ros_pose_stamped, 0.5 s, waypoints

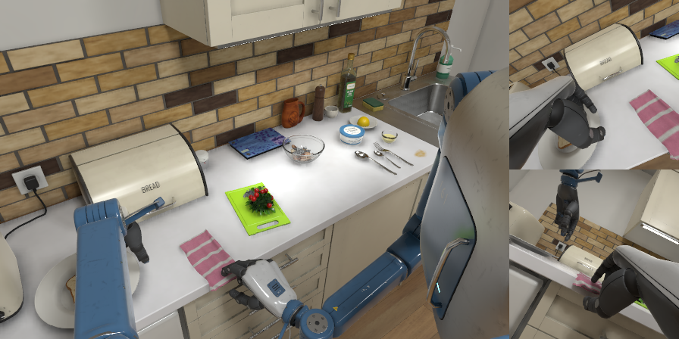R 574 -201 907, 72 -38 -57, 43 -40 81, 23, tips 21 35 176, 22 97 178, 8 62 105, -14 57 94, -30 56 84. L 803 -164 1039, -16 -16 -97, -72 69 0, 23, tips 22 -35 177, 22 -98 178, 9 -62 105, -14 -57 94, -30 -56 85. Camera 370 439 1765, 16 -80 -58, -98 -19 -2
right_pose: {position: {x: 0.5737, y: -0.2010, z: 0.9071}, orientation: {x: 0.794, y: 0.395, z: 0.269, w: 0.376}}
right_gripper: {position: 0.0228}
right_thumb: {thumb_x: 0.0211, thumb_y: 0.0355, thumb_z: 0.1764}
right_index: {index_x: 0.0219, index_y: 0.0975, index_z: 0.1781}
right_middle: {middle_x: 0.0085, middle_y: 0.0617, middle_z: 0.1055}
right_ring: {ring_x: -0.0137, ring_y: 0.0574, ring_z: 0.0939}
right_little: {little_x: -0.0302, little_y: 0.0555, little_z: 0.0844}
left_pose: {position: {x: 0.8034, y: -0.1635, z: 1.0393}, orientation: {x: 0.389, y: -0.914, z: 0.044, w: 0.106}}
left_gripper: {position: 0.0230}
left_thumb: {thumb_x: 0.0215, thumb_y: -0.0355, thumb_z: 0.1766}
left_index: {index_x: 0.0215, index_y: -0.0977, index_z: 0.1777}
left_middle: {middle_x: 0.0089, middle_y: -0.0618, middle_z: 0.1054}
left_ring: {ring_x: -0.0141, ring_y: -0.0571, ring_z: 0.0940}
left_little: {little_x: -0.0302, little_y: -0.0558, little_z: 0.0846}

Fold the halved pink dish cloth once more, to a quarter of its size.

right_pose: {position: {x: 0.5948, y: -0.2216, z: 0.9089}, orientation: {x: 0.798, y: 0.396, z: 0.266, w: 0.368}}
right_gripper: {position: 0.0224}
right_thumb: {thumb_x: 0.0214, thumb_y: 0.0354, thumb_z: 0.1763}
right_index: {index_x: 0.0215, index_y: 0.0972, index_z: 0.1781}
right_middle: {middle_x: 0.0083, middle_y: 0.0618, middle_z: 0.1057}
right_ring: {ring_x: -0.0137, ring_y: 0.0575, ring_z: 0.0941}
right_little: {little_x: -0.0295, little_y: 0.0556, little_z: 0.0843}
left_pose: {position: {x: 0.8036, y: -0.1636, z: 1.0391}, orientation: {x: 0.389, y: -0.914, z: 0.044, w: 0.106}}
left_gripper: {position: 0.0229}
left_thumb: {thumb_x: 0.0217, thumb_y: -0.0355, thumb_z: 0.1766}
left_index: {index_x: 0.0212, index_y: -0.0973, index_z: 0.1776}
left_middle: {middle_x: 0.0088, middle_y: -0.0620, middle_z: 0.1057}
left_little: {little_x: -0.0299, little_y: -0.0551, little_z: 0.0840}
